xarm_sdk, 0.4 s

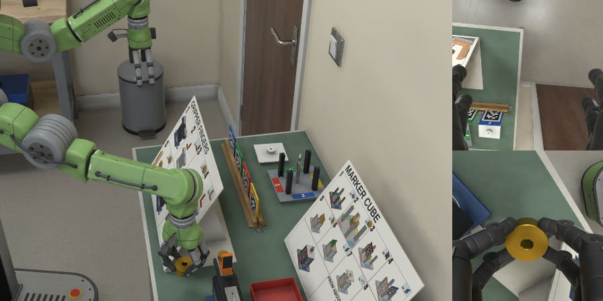R 605 -272 886, 0 0 -100, -94 34 0, 21, tips 20 -18 145, 18 19 145, -18 22 146, -18 -24 146. L 399 330 1076, 0 0 -100, -34 94 0, 126, tips 18 74 147, 18 -74 147, -18 -74 147, -18 74 147. Base. Camera 766 -1303 2025, -5 80 -60, 100 8 2
right.set_servo_cartesian([604.6, -272.0, 886.4, -180.0, -0.1, -109.6])
right.set_gripper_position(141)
right.move_thumb(19.7, -18.1, 145.3)
right.move_index(18.4, 18.8, 145.5)
right.move_middle(-18.4, 22.5, 146.1)
right.move_ring(-18.4, -23.5, 146.0)
left.set_servo_cartesian([399.3, 329.7, 1075.7, -179.9, 0.1, -160.0])
left.set_gripper_position(850)
left.move_thumb(18.4, 74.0, 146.6)
left.move_index(18.4, -74.1, 146.5)
left.move_middle(-18.4, -74.1, 146.5)
left.move_ring(-18.4, 74.1, 146.5)
base.move(0.0, 0.0, 0.0)

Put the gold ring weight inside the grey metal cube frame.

right.set_servo_cartesian([604.5, -272.6, 892.0, -179.9, -0.1, -109.6])
right.set_gripper_position(40)
right.move_thumb(18.4, 1.8, 136.4)
right.move_index(19.4, -12.9, 129.6)
right.move_middle(-17.4, -12.5, 128.1)
right.move_ring(-17.4, 11.5, 129.0)
left.set_servo_cartesian([401.5, 321.7, 1075.3, -180.0, 0.0, -162.2])
left.set_gripper_position(702)
left.move_thumb(18.4, 60.1, 146.8)
left.move_index(18.4, -58.8, 146.9)
left.move_middle(-18.4, -58.7, 146.9)
left.move_ring(-18.4, 58.8, 146.9)
